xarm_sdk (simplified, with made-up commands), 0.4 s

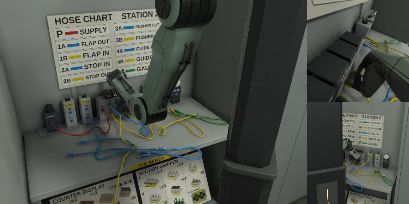R 464 -464 39, 36 -3 -93, -69 -68 -24, 0, tips 23 43 128, 25 68 130, 8 55 75, -13 53 66. Base. Camera -57 642 733, 28 -84 -46, -95 -32 0
arm.set_servo_cartesian([463.6, -464.3, 39.0, -165.4, -15.6, -49.5])
arm.set_gripper_position(0)
arm.move_thumb(22.7, 43.1, 127.9)
arm.move_index(24.5, 68.2, 130.0)
arm.move_middle(8.1, 54.9, 75.1)
arm.move_ring(-13.5, 52.7, 66.4)
base.move(0.0, 0.0, 0.0)

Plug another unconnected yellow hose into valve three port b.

arm.set_servo_cartesian([477.2, -473.1, 41.3, -165.4, -15.7, -49.6])
arm.set_gripper_position(3)
arm.move_thumb(25.9, 61.3, 117.8)
arm.move_index(28.0, 50.5, 118.1)
arm.move_middle(8.1, 53.8, 76.1)
arm.move_ring(-13.5, 51.7, 67.4)
base.move(-0.2, 0.0, 0.0)
